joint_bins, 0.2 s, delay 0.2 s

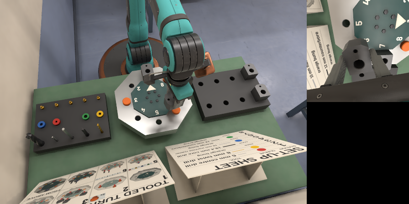R joints -14 -6 104 0 82 -97, 577 128 183, 0 1 -100, -93 -36 0, 46. Camera 905 34 777, -47 4 -88, 3 100 3

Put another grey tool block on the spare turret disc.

143 130 128 127 125 79 83
